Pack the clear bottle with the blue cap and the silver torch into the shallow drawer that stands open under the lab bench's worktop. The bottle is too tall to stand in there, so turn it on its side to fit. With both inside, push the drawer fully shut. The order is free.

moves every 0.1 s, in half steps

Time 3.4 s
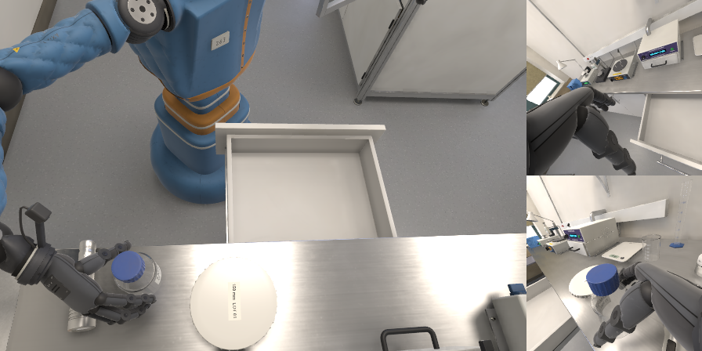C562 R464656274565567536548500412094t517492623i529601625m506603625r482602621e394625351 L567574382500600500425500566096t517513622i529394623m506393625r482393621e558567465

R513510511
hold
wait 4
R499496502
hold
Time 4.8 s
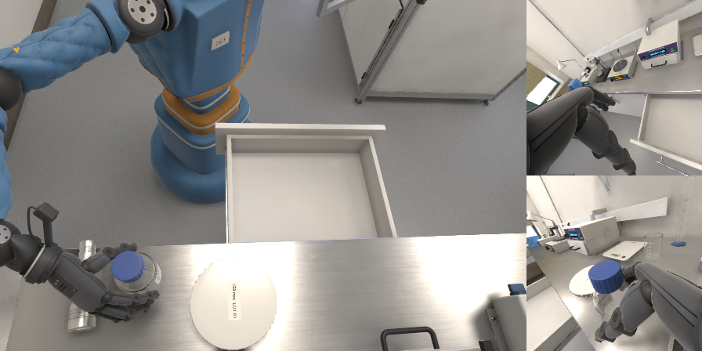C562 R465657275565567536548500412082t517497624i528595625m506597625r483597621e394625351 L567574382500600500425500566096t517513622i529394623m506393625r482393621e558567465

Rt500505500i499495500m500495500r500495500
Ri499495500m500495500r500495500
Rt499504500i500495500m500495500r500495500
Rt499504500i500495500m500495500r500495500
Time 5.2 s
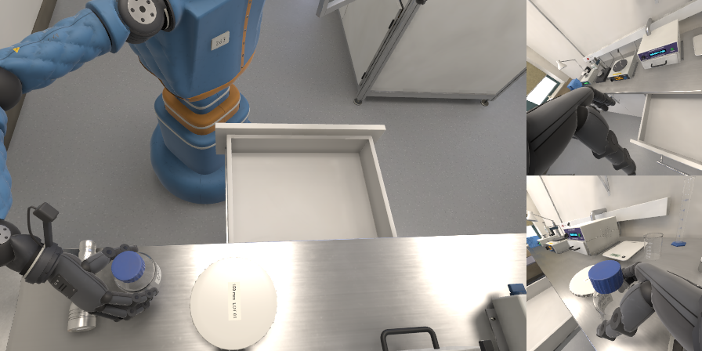C562 R465657275565567536548500412072t517502624i528590625m506592625r483592621e394625351 L567574382500600500425500566096t517513622i529394623m506393625r482393621e558567465

Rt500504500i499495500m500495500r500495500
Rt500504500i500495500m500495500r500495500
Rt500504500i500495500m500501500r500495500
Ri500498500m500499500r500495500
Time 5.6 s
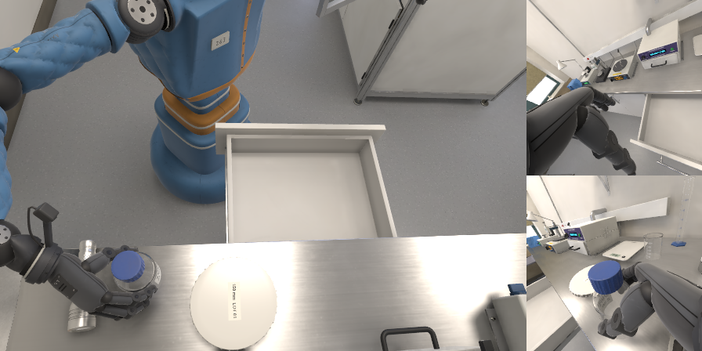C562 R465657275565567536548500412064t517505624i527584625m506588625r484585621e394625351 L567574382500600500425500566096t517513622i529394623m506393625r482393621e558567465

Rt501514500i499493500m500496500
Rt501525498i499487499m500492499r500497500
R499486504t502528497i499485499m500491499r500496500
R499472504t502529496i499483498m500490499
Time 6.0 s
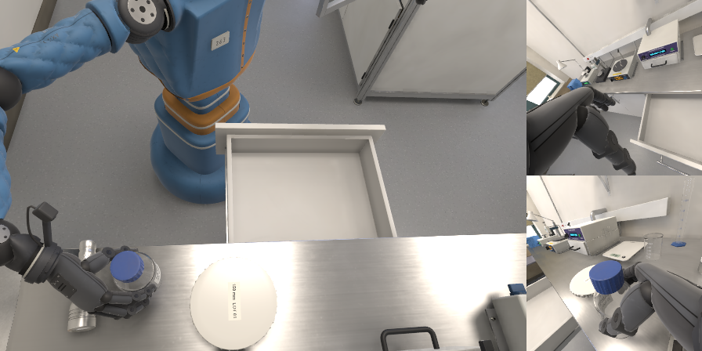C562 R465656275565567536548500412061t516508624i527583625m506587625r484583621e394625351 L567574382500600500425500566096t517513622i529394623m506393625r482393621e558567465

R499456502
R499446504
R500450504
R500462504
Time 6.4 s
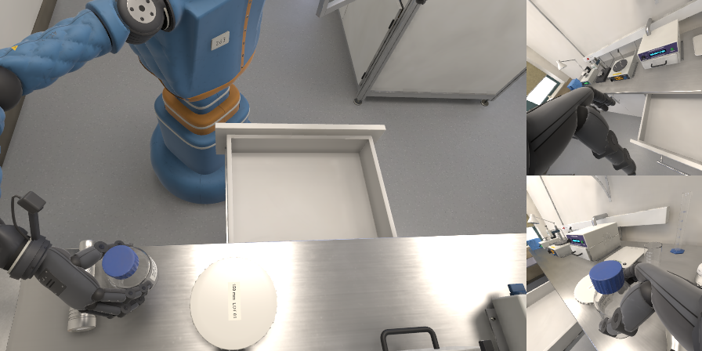C562 R465647275565567536548500412060t516508624i527583625m506587625r484583621e394624350 L567574382500600500425500566096t517513622i529394623m506393625r482393621e558567465

R499476504
R499486504
hold
hold
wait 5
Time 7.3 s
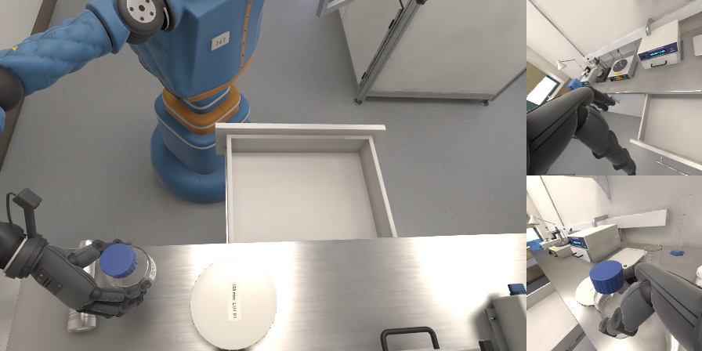C562 R465644275565567536548500412060t516508624i527583625m506587625r484583621e395625350 L567574382500600500425500566096t517513622i529394623m506393625r482393621e558567465

R520494516493496502500
R544490530486492508500
R565486542480488512500
R580484548475486514500
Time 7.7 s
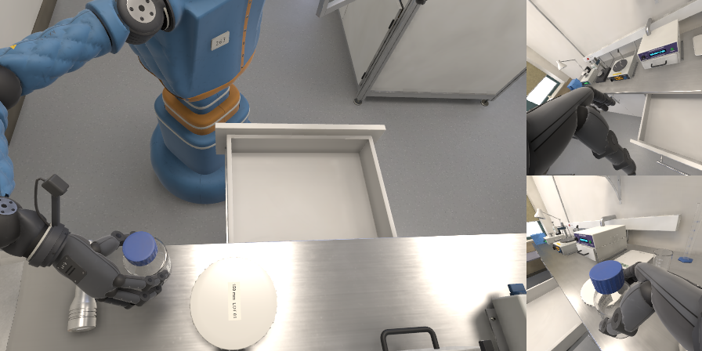C562 R474644280559573533553495416060t516508624i527583625m506587625r484583621e394624350 L567574382500600500425500566096t517513622i529394623m506393625r482393621e558567465

R587486553473484515500
R588490555473484515500
R586494554473484515500
R584496554471482515500
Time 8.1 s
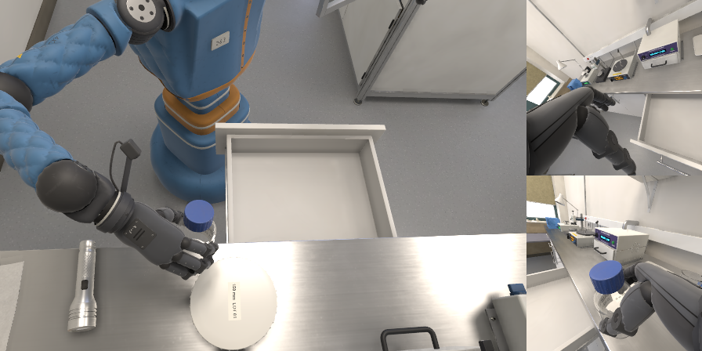C562 R491643289547585524563487423060t516508624i527583625m506587625r484583621e399629346 L567574382500600500425500566096t517513622i529394623m506393625r482393621e558567465

R583502553470482516500
R580508554472482517500e557532468
R576512553473482515500
R571516551471484515500
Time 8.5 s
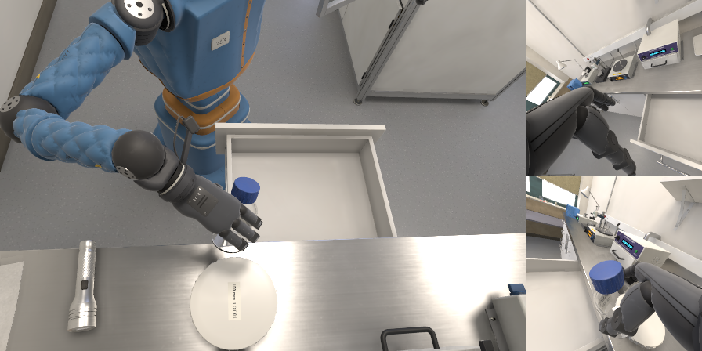C562 R509645300533594510575480437060t516508624i527583625m506587625r484583621e411636340 L567574382500600500425500566096t517513622i529394623m506393625r482393621e558567465

R566526551471484515500
R562530550472482517500
R559538548472482517500t504528496
R554544549473482515500
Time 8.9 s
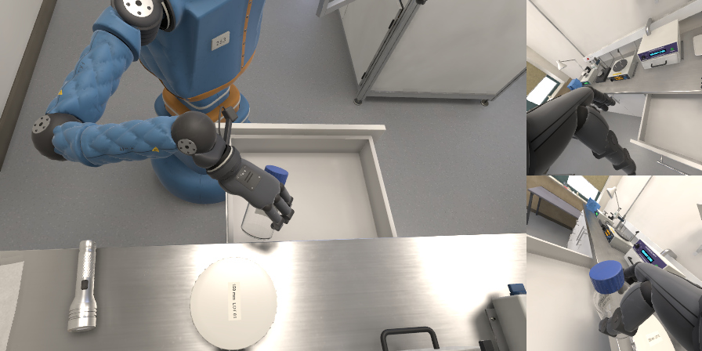C562 R525654311519598490586478454060t517508624i527583625m506587625r484583621e423641336 L567574382500600500425500566096t517513622i529394623m506393625r482393621e557567465

R551548547472482517500
R547550544470484516500
R544552541471484515500
R541554539472482517500
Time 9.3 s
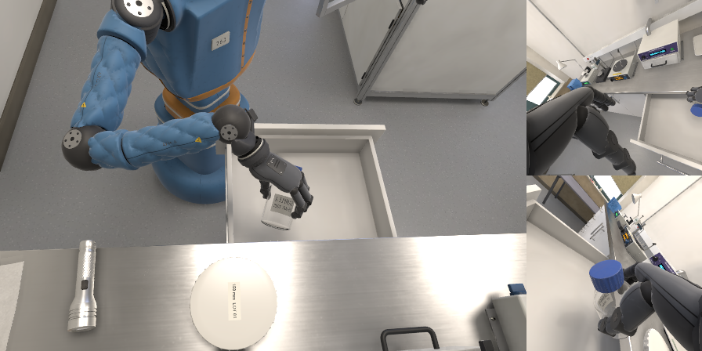C562 R535666319510595471594481470060t518508624i527583625m506587625r484583621e434648335 L567574382500600500425500566096t517513622i529394623m506393625r482393621e557567465

R538556536472482517500t501528496r500496499
R535558533473482515500e544524504
R531562531472484517500e541524505
R526564527470484516500
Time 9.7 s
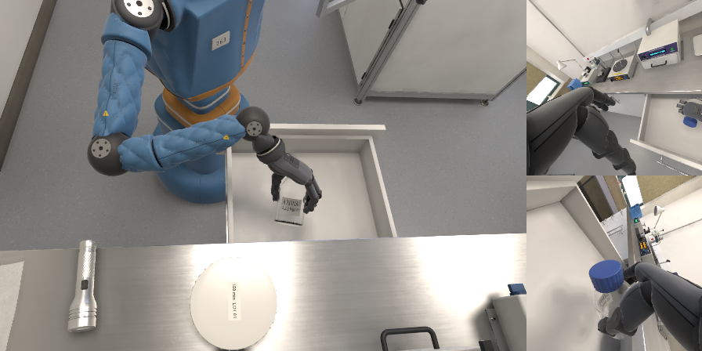C562 R543680325502587452599490486060t518508624i527583625m506587625r484583621e443653335 L567574382500600500425500566096t517513622i529394623m506393625r482393621e557567465

R521566523473482515500
R517564517475484516500t500528496i499483498r500496500
R512558513479488511500
R508552512485490507500
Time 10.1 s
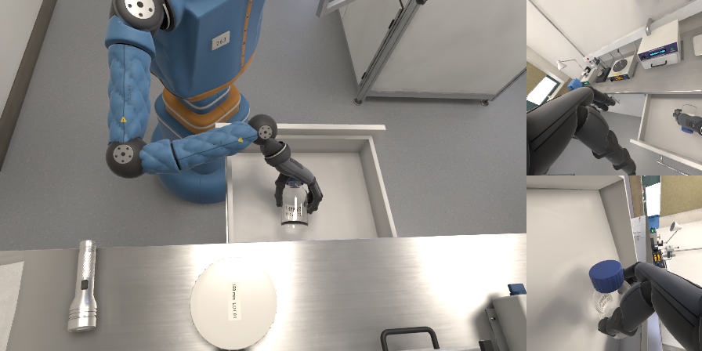C562 R547695328500577436600499499060t518508624i527583625m506587625r484583621e449660338 L567574382500600500425500566096t517513622i529394623m506393625r482393621e557567465

R502538507492494505500
R500524504
R501510503
hold
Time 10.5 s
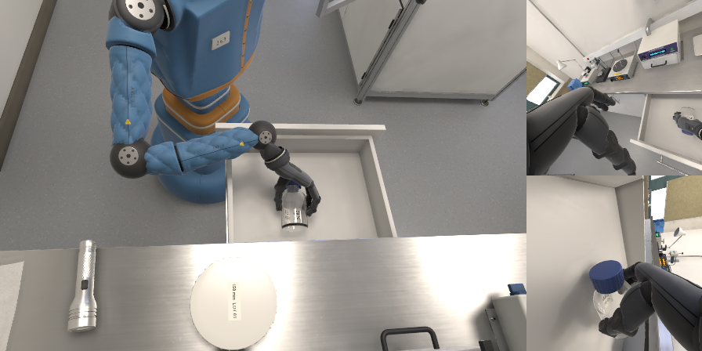C562 R548701329500574433600502502060t516508624i527583625m506587625r484583621e449663339 L567574382500600500425500566096t517513622i529394623m506393625r482393621e557567465

hold
Rt501521498i499488499m500493499r500497500
R497500501t500507500i500496500m500498500r500499500
R497498501t500499500i500501500m500501500r500501500
Ri500501500m500501500r500501500
R497496501t500499500i500502500m500502500r500502500
R497492501t500498500i500502500m500502500r500503500
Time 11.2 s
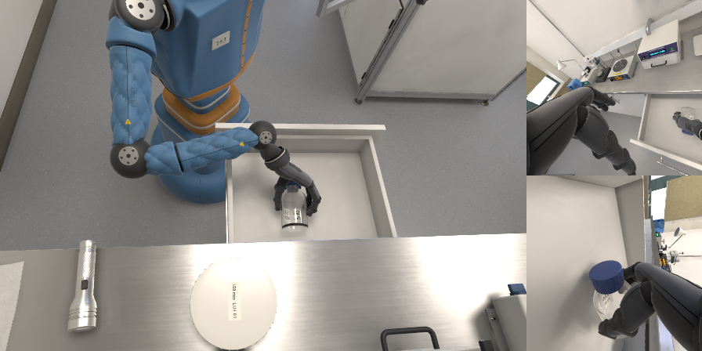C562 R548701329500574433600502502065t516506623i527585625m506589625r484585621e449663339 L567574382500600500425500566096t517513622i529394623m506393625r482393621e557567465

R497474501504500501500t500495500i501507500m500506500r499508500
R494452500508500501500t501489500i501513500m500510500r499512500
R485428494515498499500t501489500i501512500m500509500r499511500e487456482
R473414487519496501500t501493500m500505500
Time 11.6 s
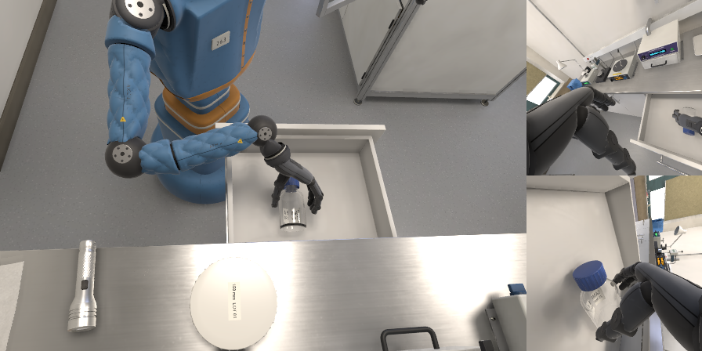C562 R546692328500579438600502502085t517496624i528597625m506598625r483596621e447657337 L567574382500600500425500566096t517513622i529394623m506393625r482393621e557567465

R454412476521496502500t500499500i500502500
R437418468525496501500r500501500
R423428460525498501500i500499500
R416442455523498500500
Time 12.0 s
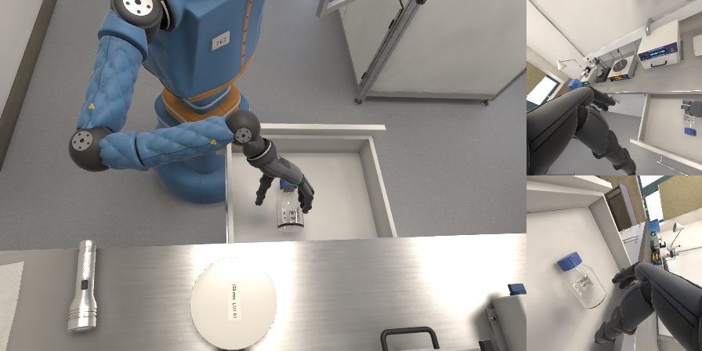C562 R535676322501587451600502506088t517495624i528599625m506599625r483599621e433645334 L567574382500600500425500566096t517513622i529394623m506393625r482393621e557567465

R411454453521498502500
R407462452521498502500
R405468451521496502500
R405472453519496501500
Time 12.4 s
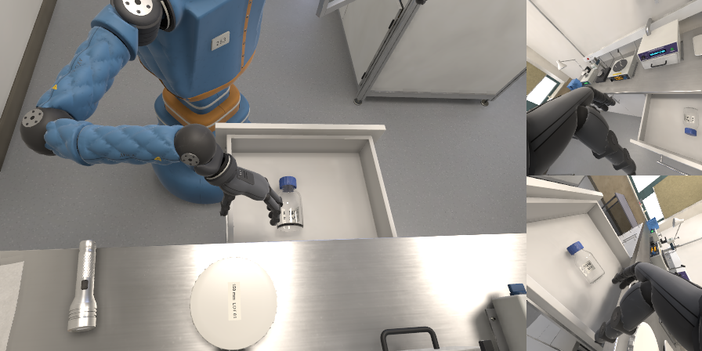C562 R515667312501594466600502508088t517495624i528598625m506599625r483599621e415637338 L567574382500600500425500566096t517513622i529394623m506393625r482393621e557567465

R405474453516498502500
R404476455515500501500
R403476457513498501500
R403476457512498502500
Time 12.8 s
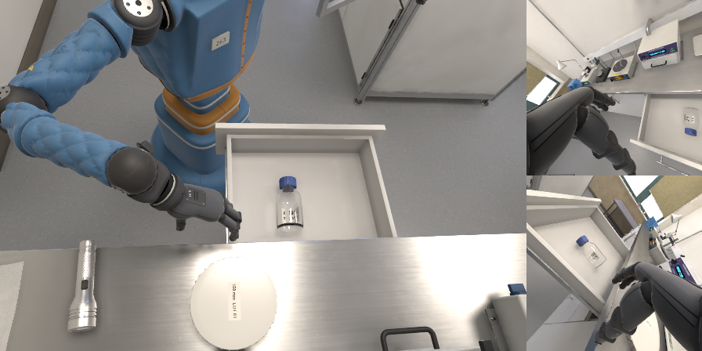C562 R491662300502598479599500511088t517495624i528598625m506599625r483599621e403631344 L567574382500600500425500566096t517513622i529394623m506393625r482393621e557567465

R402476458512498502500
R402478458512500502500
R402476458510500502500
R402476460510498502500
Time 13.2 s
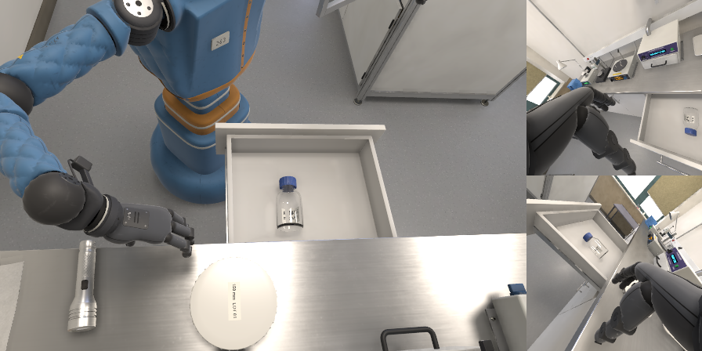C562 R469657290501599487599500512088t517495624i528599625m506599625r483599621e398628347 L567574382500600500425500566096t517513622i529394623m506393625r482393621e558567465

R402478460508498501500
R404480461508500501500
R411480464507500503500
R420482467505500504500
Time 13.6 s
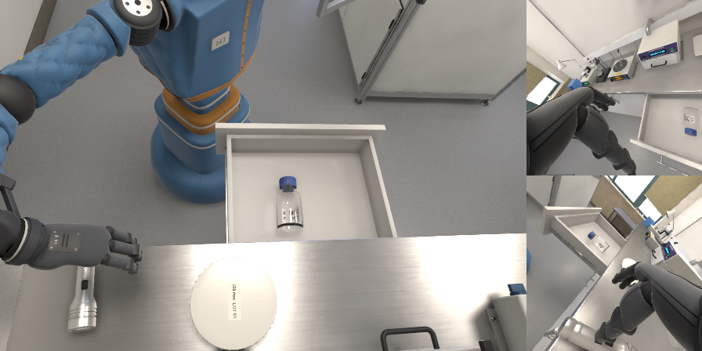C562 R447653281502600494599499513088t517495624i528599625m506599625r483599621e401629345 L567574382500600500425500566096t517513622i529394623m506393625r482393621e558567465

R440488477503500503500
R462490488503500503500e530498484
R482494497e520496488
R495496502e512500492
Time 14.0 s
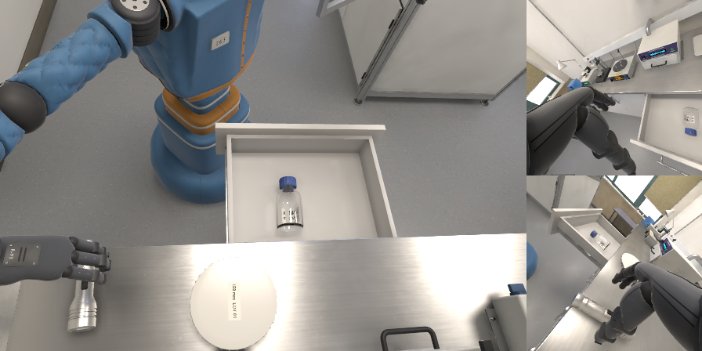C562 R437651277501600496599499513088t517495624i528599625m506599625r483599621e406628342 L567574382500600500425500566096t517513622i529394623m506393625r482393621e558567465

Re506500496
R501498503500500500500
hold
R500496504
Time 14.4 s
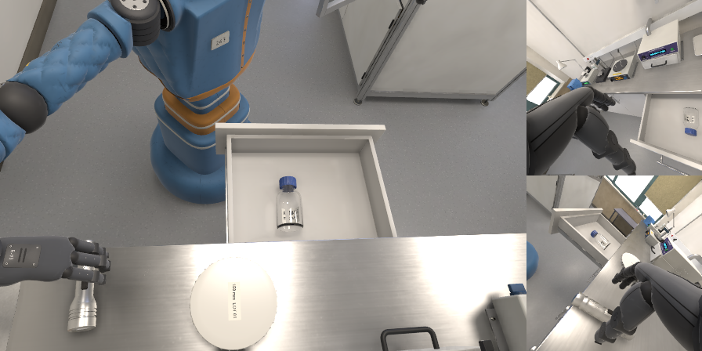C562 R437651277501600497599499513088t517495624i528599625m506599625r483599621e406628342 L567574382500600500425500566096t517513622i529394623m506393625r482393621e558567465

R500500504t500503500i500497500m500498500r500498500
R499518502t500508500i499492500m500492500r501492500
R497540501t500511500i499488500m500489500r501489500
R497554501t500511500i499489500m500489500r501489500
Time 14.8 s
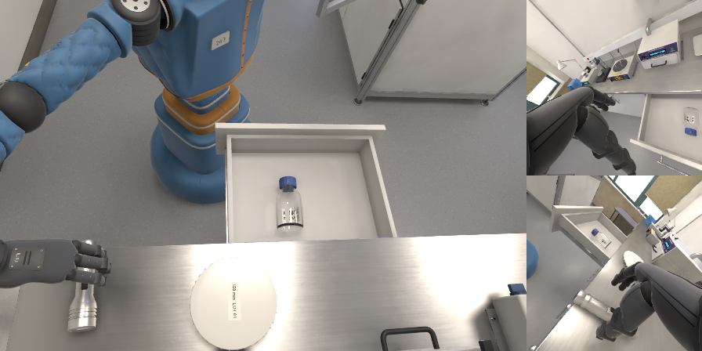C562 R437656277501600497599500513073t517502624i528591625m506593625r483592621e404629343 L567574382500600500425500566096t517513622i529394623m506393625r482393621e558567465

R498556499t500502500i500499500m500499500r500495500
R500544500t500512500i500494500m500497499r500496500
R499528502t500503500i500498500m500496500
R500512504t500507500i500495500m500496500
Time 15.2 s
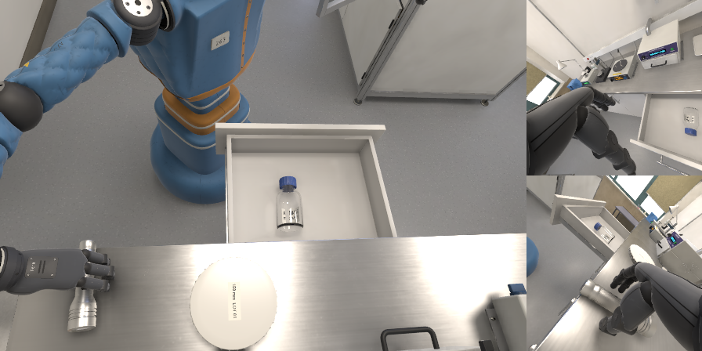C562 R437667276501600497599500513057t517512624i527584625m506587624r484585621e402630344 L567574382500600500425500566096t517513622i529394623m506393625r482393621e558567465

Rt500498500i500501500
Rm500499500
Ri500501500
Rt500501500i500497500m500497500r500497500
Rt500504500i500495500m500495500r500495500
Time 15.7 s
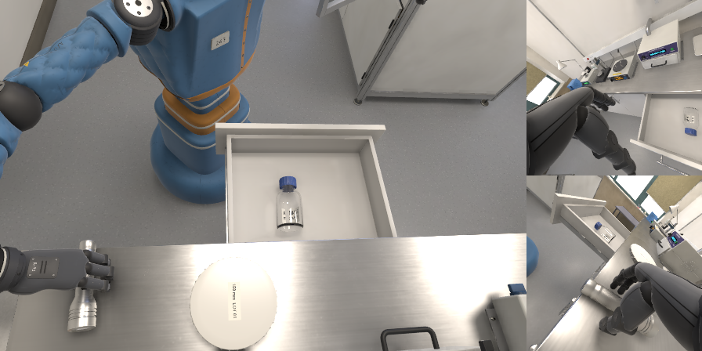C562 R437667276501600497599500513057t517510624i527584625m506584625r484584621e402630344 L567574382500600500425500566096t517513622i529394623m506393625r482393621e558567465

Rm500495500
Ri500495500m500495500r500495500
Rt500503500i500495500m500495500r500495500
Rt500503500i500495500m500495500r500495500
